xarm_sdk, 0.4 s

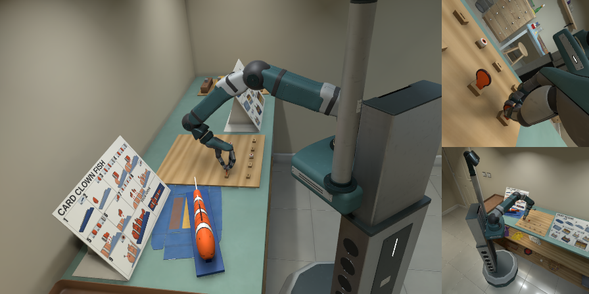R 431 287 870, -24 6 -97, -59 -80 10, 0, tips 15 41 124, 23 53 125, 5 53 125. Base. Camera -561 757 1637, 78 -35 -52, -46 -88 -9
arm.set_servo_cartesian([431.5, 287.3, 870.2, 174.1, 13.4, -37.9])
arm.set_gripper_position(0)
arm.move_thumb(15.2, 40.5, 123.7)
arm.move_index(23.1, 52.8, 125.5)
arm.move_middle(5.5, 53.0, 124.5)
base.move(0.0, 0.0, 0.0)

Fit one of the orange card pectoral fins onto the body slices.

arm.set_servo_cartesian([431.4, 288.0, 880.9, 174.1, 13.4, -37.9])
arm.move_thumb(18.2, 61.5, 114.7)
arm.move_index(20.6, 41.2, 120.7)
arm.move_middle(5.1, 42.7, 119.5)
base.move(0.2, 0.0, 0.0)
